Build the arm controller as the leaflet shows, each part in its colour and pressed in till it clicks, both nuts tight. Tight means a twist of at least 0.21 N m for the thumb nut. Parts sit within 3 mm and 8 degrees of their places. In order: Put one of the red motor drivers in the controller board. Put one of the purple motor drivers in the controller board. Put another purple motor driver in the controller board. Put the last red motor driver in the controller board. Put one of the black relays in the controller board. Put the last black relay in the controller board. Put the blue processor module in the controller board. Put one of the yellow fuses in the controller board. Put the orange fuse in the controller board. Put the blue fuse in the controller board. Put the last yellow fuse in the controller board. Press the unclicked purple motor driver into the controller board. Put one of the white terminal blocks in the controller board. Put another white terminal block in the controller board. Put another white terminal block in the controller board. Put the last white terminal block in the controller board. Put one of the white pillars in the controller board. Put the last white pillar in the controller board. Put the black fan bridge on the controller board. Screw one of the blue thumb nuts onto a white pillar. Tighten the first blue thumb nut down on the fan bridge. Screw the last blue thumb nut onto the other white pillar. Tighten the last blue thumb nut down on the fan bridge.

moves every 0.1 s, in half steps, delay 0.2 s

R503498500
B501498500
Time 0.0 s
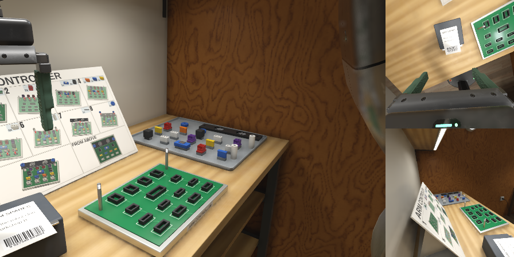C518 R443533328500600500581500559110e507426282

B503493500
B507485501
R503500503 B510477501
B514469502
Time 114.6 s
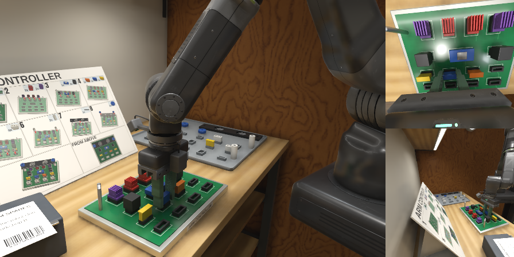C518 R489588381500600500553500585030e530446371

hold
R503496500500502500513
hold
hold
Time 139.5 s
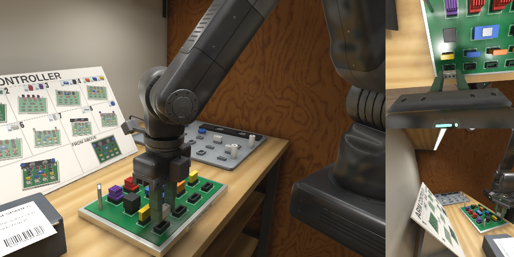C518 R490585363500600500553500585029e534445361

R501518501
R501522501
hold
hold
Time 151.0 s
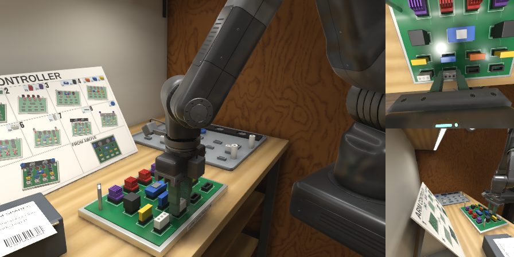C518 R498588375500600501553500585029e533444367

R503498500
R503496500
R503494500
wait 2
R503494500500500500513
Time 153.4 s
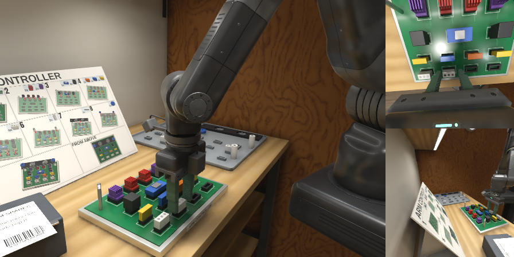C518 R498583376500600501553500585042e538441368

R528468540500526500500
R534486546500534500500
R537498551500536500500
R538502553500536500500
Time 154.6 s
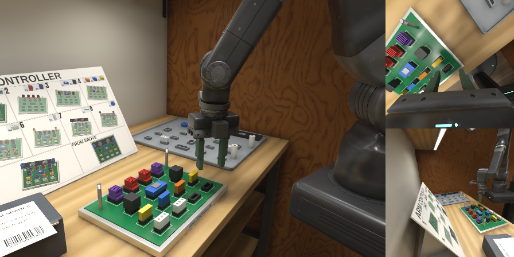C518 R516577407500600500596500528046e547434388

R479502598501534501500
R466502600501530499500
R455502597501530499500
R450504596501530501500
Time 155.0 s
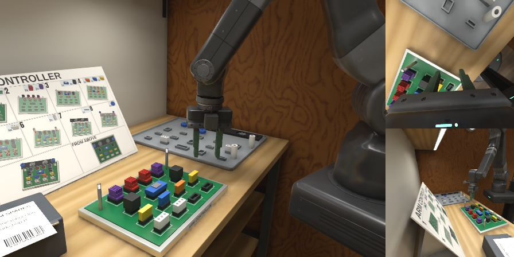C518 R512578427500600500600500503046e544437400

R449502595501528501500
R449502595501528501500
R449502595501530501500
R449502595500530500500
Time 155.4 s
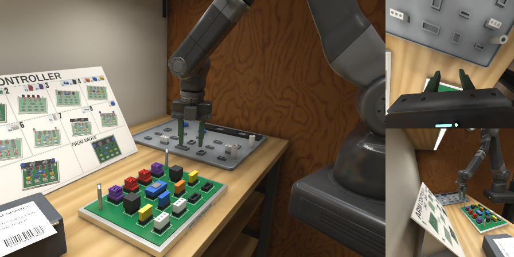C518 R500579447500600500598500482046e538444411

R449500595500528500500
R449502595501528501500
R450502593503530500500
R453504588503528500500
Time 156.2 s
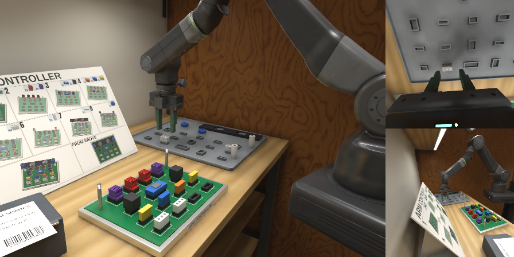C518 R482584482501600500585500447046e528463431

hold
hold
hold
hold
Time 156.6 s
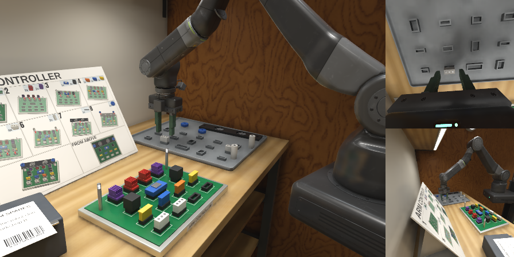C518 R481585482500600501585500447046e527464431

hold
R503498497
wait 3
R500512500
R499526499
R499532499
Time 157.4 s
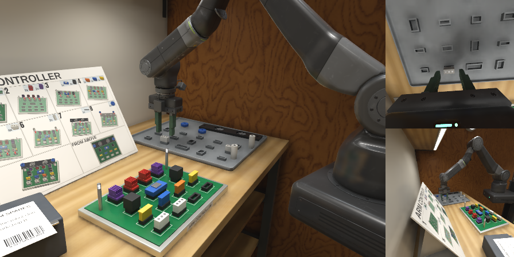C518 R481585482500600501585500447046e527464431

R501528499
R501514499
R501504499
hold
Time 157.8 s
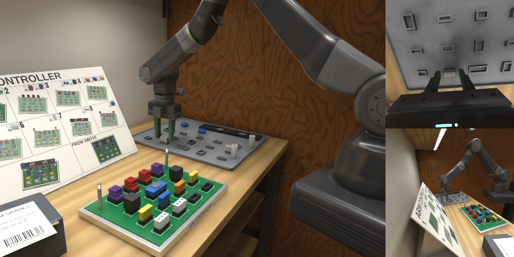C518 R481591482500600501585500447046e525467432

R503500500500502500460
R503498500500502500460
R501498499499500501460
R501498499
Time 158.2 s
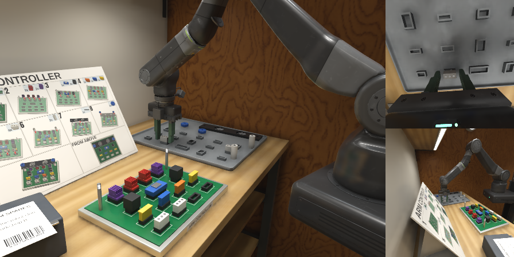C518 R481592482500600501585500447046e525468432

R503498500500500500460
R503498500500500500490
R501498499500500500490
R501498499500500500490
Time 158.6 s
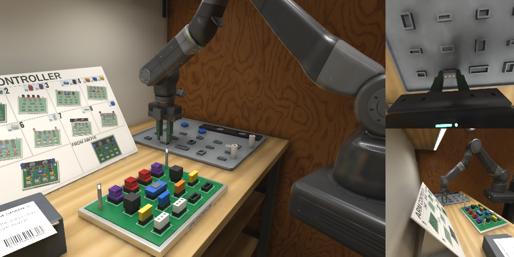C518 R481591482500600500585500447029e525468432

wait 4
R503486500
R501470499
R503450494
R504438490500498500500
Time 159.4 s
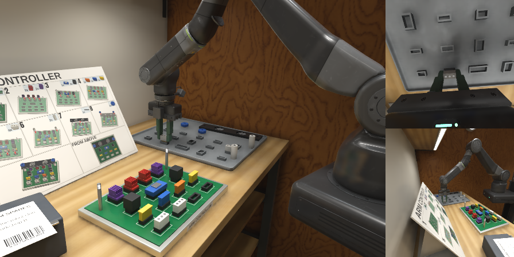C518 R481587482500600500585500447029e526466432

R511436474500490500500
R513442457500480500500
R517458442500472500500
R519476436500466500500
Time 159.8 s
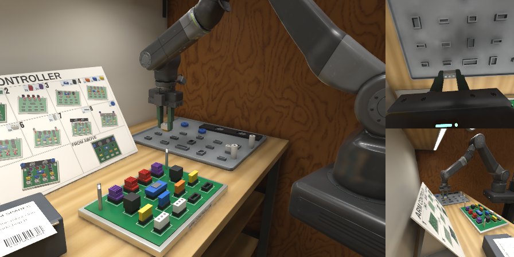C518 R482576476500600500588500453029e531456426

R521488429499464499500
R522492424499462499500
R522494422500462500500
R523496423500464500500
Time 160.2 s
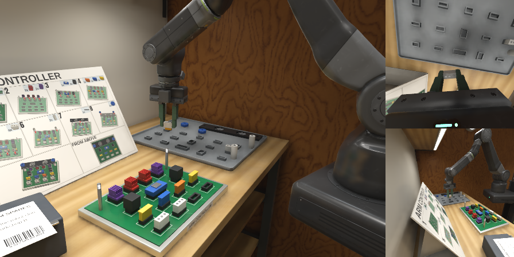C518 R486573462500600500598500478029e535449417

R523494423500464500500
R523494423500462500500
R525494421500462500500
R523496423499462499500
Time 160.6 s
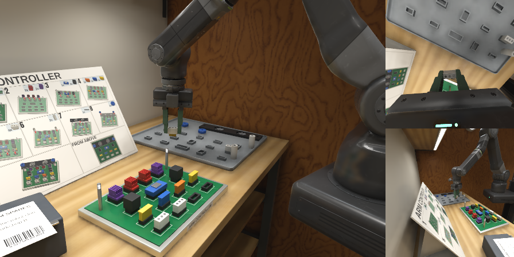C518 R491572445500600501600500506029e538443408

R522494422499462499500
R522494422499464501500
R525494421499464501500
R525496421499462499500
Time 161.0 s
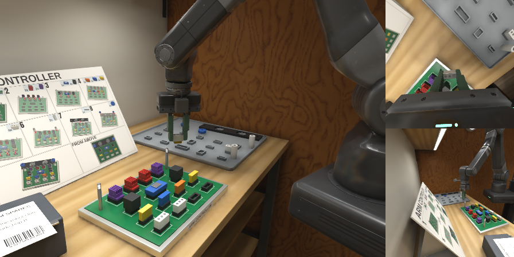C518 R495571429500600501594500533029e542438398

R523494423500462500500
R523494423500464500500
R523494423500464500500
R522496424497462500500
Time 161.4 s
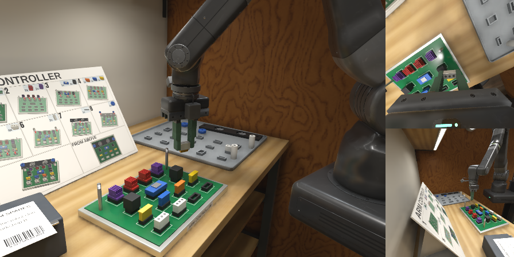C518 R500570412500600501582500558029e546434389

R523498426497462500500
R522504430500464500500
R518520437500468500500
R516540449499474499500
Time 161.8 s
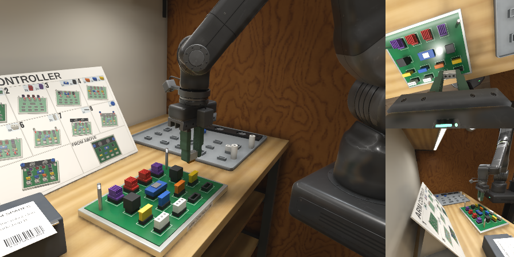C518 R504570396500600501563500578029e550432381

R510552469
R505552486499496501500
R503532497
hold
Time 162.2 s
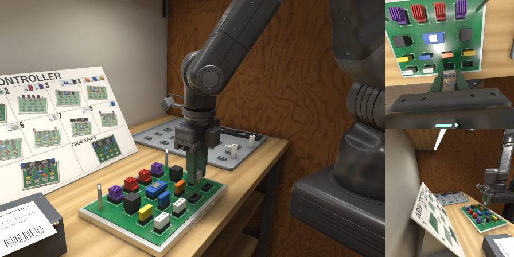C518 R506580388500600500553500585029e542437376

hold
hold
R500514500
R497526500
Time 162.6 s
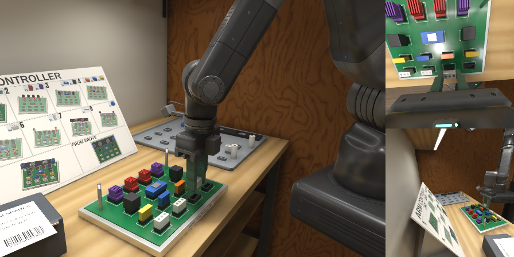C518 R506581388500600500553500585029e541438376

R497526500
R500520500
R503518500
R501522501
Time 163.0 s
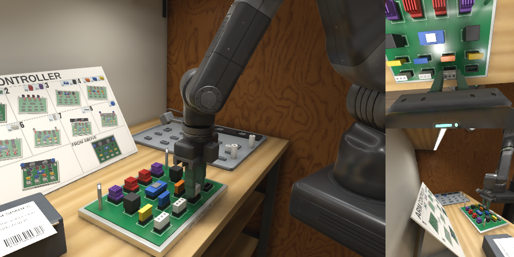C518 R506586388500600500553500585029e536441375

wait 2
R501506501
R501502501
R501498501
R501496501
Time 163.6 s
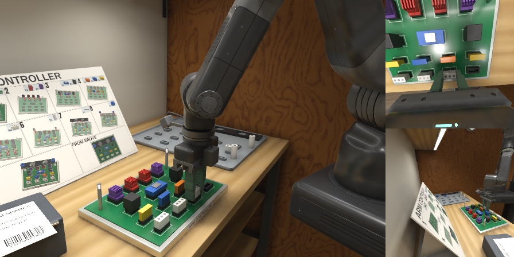C518 R506588388500600500553500585029e535442375

hold
hold
R501496501500500500513
hold
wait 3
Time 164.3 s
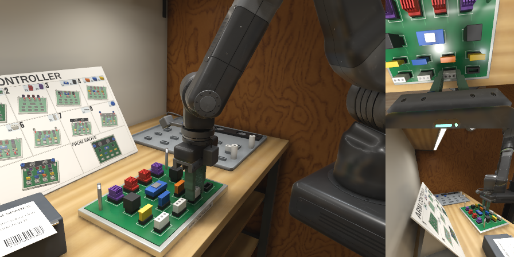C518 R506587388500600500553500585029e535442375

R503496500
hold
hold
hold
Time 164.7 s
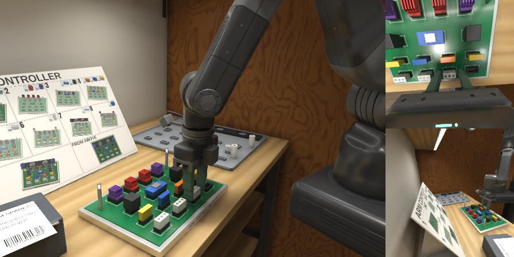C518 R506587388500600500553500585042e535441375

hold
R501500501
hold
R501500501
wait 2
R501478501
R504456504500502500500
R513444515500508500500
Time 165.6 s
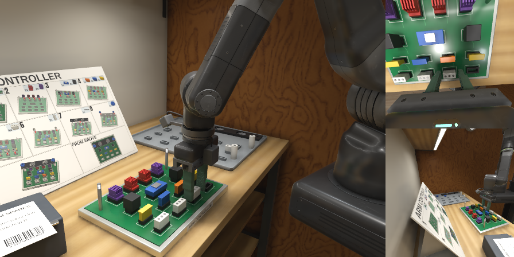C518 R506586388500600500553500585042e537441376

R523448528500516500504
R531464540500528500500
R537482548500534500500
R538494553500538500500
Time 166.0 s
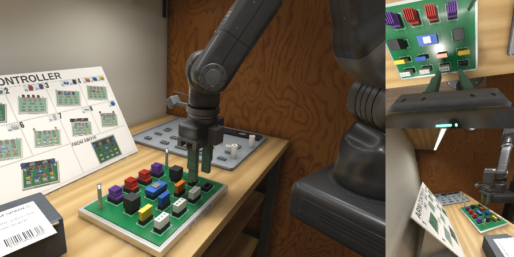C518 R510575394500600500563500578042e548433380

R541496555500538500500
R541496555500538500500
R541496555501538499500
R538496555501538499500
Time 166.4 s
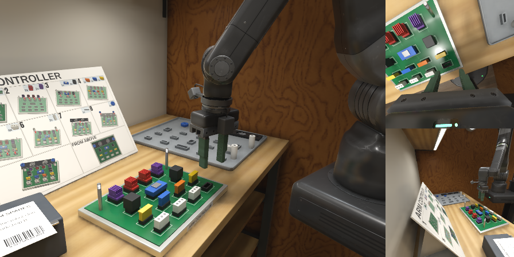C518 R518574405500600499582501557046e552431386

R536498558500536500500
R534498560501536501500
R531496560503538500500
R529496563501538499500
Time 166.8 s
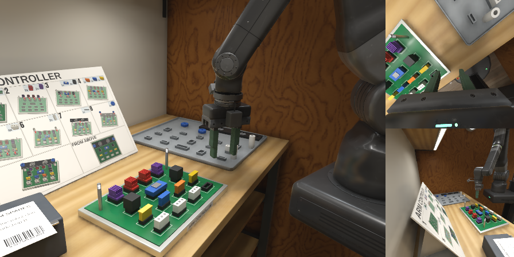C518 R525574417500600500594500533046e555431394

R526498566500538500500
R523498569500538500500
R520496569501538499500
R519496570501536499500
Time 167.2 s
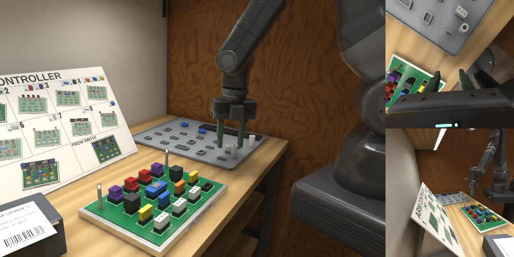C518 R531573431500600499600500505046e557431402

R515496572501536501500
R515496572501538501500
R515498572501538499500
R512500569501538499500
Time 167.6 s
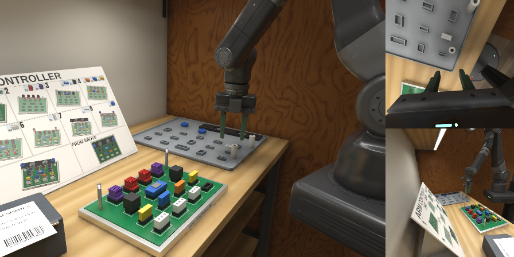C518 R534573447499600500597501477046e559432410

R510506565500536500500
R512522558500532500500
R510540548501526499500
R505552530503514500500
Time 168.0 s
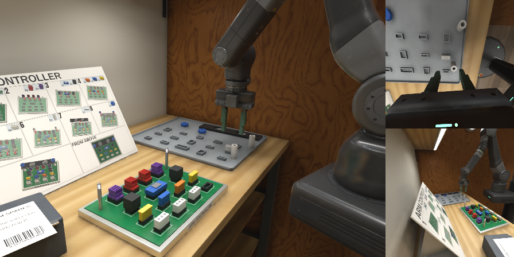C518 R537576462500600499587500450046e558436420

R502552513
R503532503
R503510500500500500500
hold
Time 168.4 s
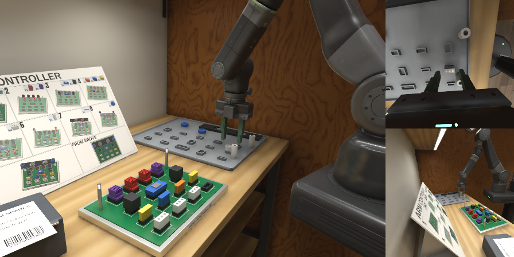C518 R537585465500600500585500447046e552442428

hold
hold
hold
R500498497
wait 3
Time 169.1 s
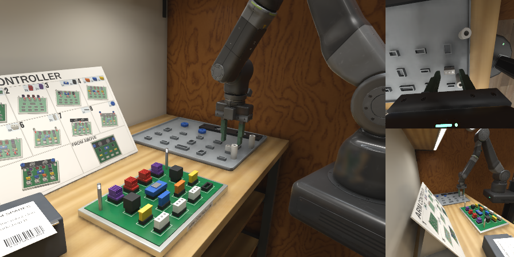C518 R537585465500600500585500447046e552442428

R500512497
R498526496
R498534496
R500528497
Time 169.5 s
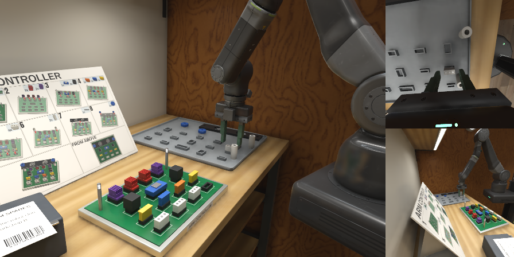C518 R537587465500600500585500447046e550444429

R501516499
R501504499
hold
R501500499500500500460
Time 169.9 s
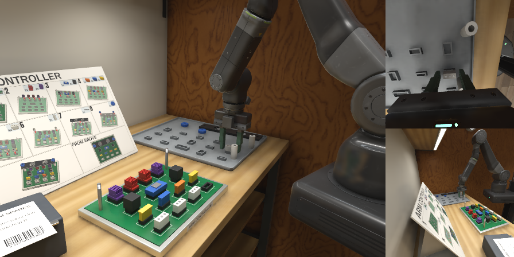C518 R536591464500600500585500447046e548447431

R501500499500500500460
R501498499500500500460
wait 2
R501500499500500500470
hold
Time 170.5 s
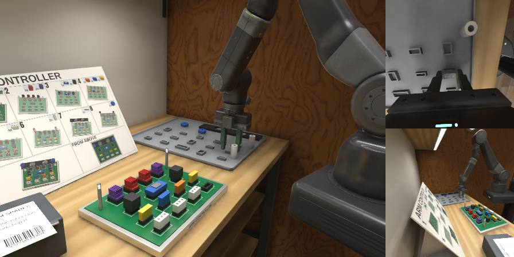C518 R536591464500600500585500447029e548447431

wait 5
R501486499
R501470499
R500450497
R498438493
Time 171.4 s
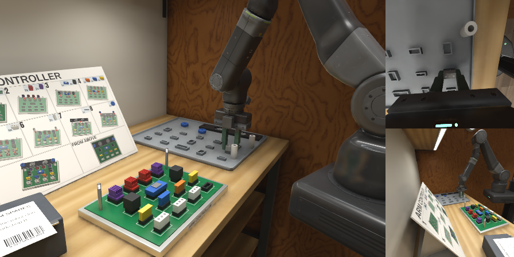C518 R536590464500600500585500447029e549445430

R494428480500496500500
R491430466500488500500
R488448461500478500500
R488470464500468500500
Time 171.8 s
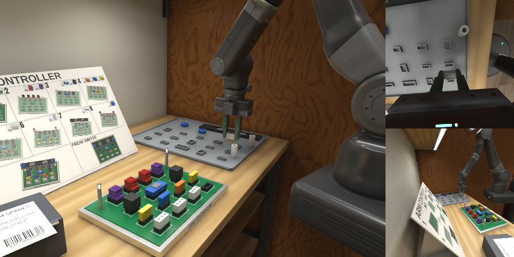C518 R535576462500600500586500449029e557436419

R488486461500464500500
R487492458500462500500
R486496454500462500500
R484500450499462501500
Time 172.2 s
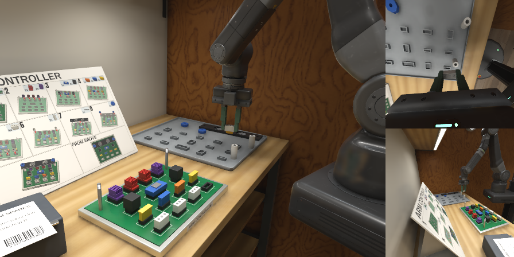C518 R533571453500600501595500470029e559433412

R482502447499462501500
R482504447500464500500
R482504447500464500500
R484504447500462500500
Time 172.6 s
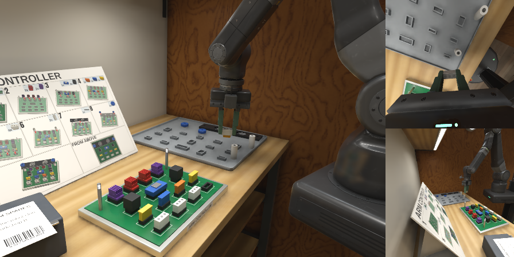C518 R529571443500600500600500498029e557432406

R484504447500462500500
R482502447499464501500
R482502447497464500500
R483504448499462499500
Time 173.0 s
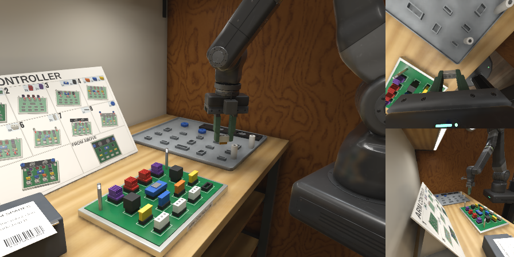C518 R525572431500600501597500525029e555431400

R483504448500462500500
R483504448499462501500
R484502447499464501500
R484504447500464500500
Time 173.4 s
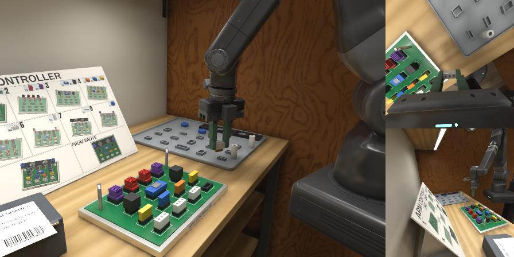C518 R521573420500600501586500551029e553431394

R483504448500462500500
R483504448500462500500
R486510454499464501500
R488518461499466501500
